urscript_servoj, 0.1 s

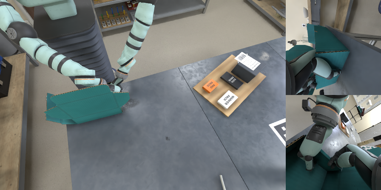R joints 63 -9 -50 29 75 -49 -32, 507 147 833, 14 -5 -99, 23 97 -2, 0, tips 11 57 95, 17 33 100, 4 34 99. L joints 67 44 -117 85 114 22 -88, 472 152 779, 60 2 -80, -4 100 0, 6, tips 16 -27 104, 20 -43 105, 3 -48 103. Torso joints 326. Base. Camera 868 176 1483, -46 14 -88, 31 95 -2
servoj([1.1009, -0.1647, -0.8804, 0.4974, 1.3161, -0.8506, -0.5551]) # right
rq_move(255) # right
set_thumb([0.011, 0.057, 0.095]) # right
set_index([0.017, 0.033, 0.100]) # right
set_middle([0.004, 0.034, 0.099]) # right
servoj([1.1746, 0.7737, -2.0507, 1.4829, 1.9854, 0.3779, -1.5412]) # left
rq_move(236) # left
set_thumb([0.016, -0.027, 0.104]) # left
set_index([0.020, -0.043, 0.105]) # left
set_middle([0.003, -0.048, 0.103]) # left
set_torso([0.326])
set_base([0.000, 0.000, 0.0000])

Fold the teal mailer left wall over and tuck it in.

servoj([1.1331, -0.2185, -0.8463, 0.3523, 1.3654, -0.8237, -0.6677]) # right
set_thumb([0.016, 0.066, 0.088]) # right
set_index([0.016, 0.024, 0.095]) # right
set_middle([0.004, 0.033, 0.100]) # right
servoj([1.1146, 0.7562, -1.9939, 1.4045, 1.8591, 0.3667, -1.4668]) # left
rq_move(255) # left
set_thumb([0.014, -0.046, 0.097]) # left
set_index([0.017, -0.031, 0.099]) # left
set_middle([0.003, -0.049, 0.103]) # left
set_torso([0.325])
set_base([0.000, 0.000, -0.0002])
